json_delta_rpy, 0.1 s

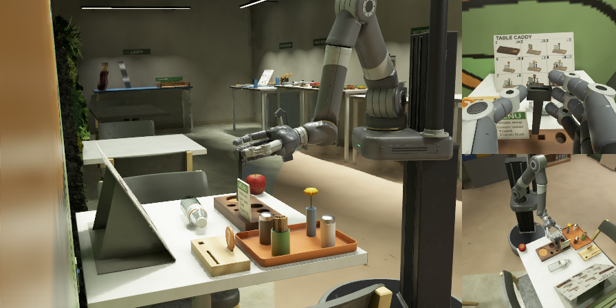R 551 308 946, 91 39 -16, 38 -92 -9, 38, tips 0 -31 176, 30 23 178, 0 30 179, -30 23 177. Base. Camera 482 1779 1214, 7 -98 -18, -100 -7 -3

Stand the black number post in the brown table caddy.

{"arm": {"position": {"x": -0.2, "y": 0.0, "z": -5.8}, "rotation": {"roll": -0.9, "pitch": -1.9, "yaw": 0.3}, "grip": 0.15}}
